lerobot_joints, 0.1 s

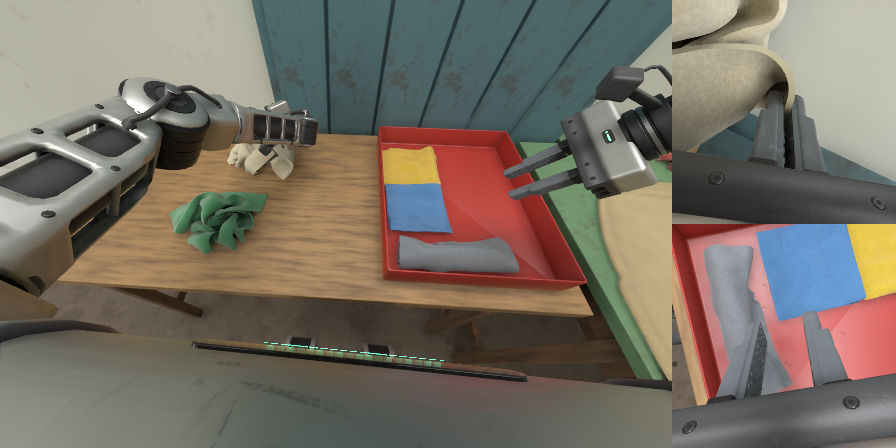R joints 97 83 -95 117 112 -67 -62, 386 -267 994, 15 50 -85, 99 -1 17, 30. L joints 79 7 -127 43 34 -67 -149, 697 251 868, 68 63 -37, 24 29 93, 4. Torso joints 410. Base. Head 5 58. Camera 109 6 1269, 53 5 -85, 9 -100 0
{"right_j1.pos": 96.6, "right_j2.pos": 83.2, "right_j3.pos": -95.3, "right_j4.pos": 117.4, "right_j5.pos": 112.0, "right_j6.pos": -66.7, "right_j7.pos": -62.1, "right_grip.pos": 27, "left_j1.pos": 79.3, "left_j2.pos": 6.6, "left_j3.pos": -126.5, "left_j4.pos": 43.3, "left_j5.pos": 33.9, "left_j6.pos": -67.2, "left_j7.pos": -149.3, "left_grip.pos": 3, "t1.pos": 410.1, "forward.pos": 0.0, "left.pos": 0.0, "turn_left.pos": 0.0, "pan.pos": 5.1, "tilt.pos": 57.9}

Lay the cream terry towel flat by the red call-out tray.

{"right_j1.pos": 96.6, "right_j2.pos": 83.2, "right_j3.pos": -95.3, "right_j4.pos": 117.4, "right_j5.pos": 112.0, "right_j6.pos": -66.7, "right_j7.pos": -62.1, "right_grip.pos": 27, "left_j1.pos": 82.5, "left_j2.pos": 8.1, "left_j3.pos": -124.9, "left_j4.pos": 47.9, "left_j5.pos": 35.5, "left_j6.pos": -70.8, "left_j7.pos": -149.5, "left_grip.pos": 5, "t1.pos": 410.1, "forward.pos": -0.1, "left.pos": 0.0, "turn_left.pos": 0.0, "pan.pos": 5.0, "tilt.pos": 57.9}
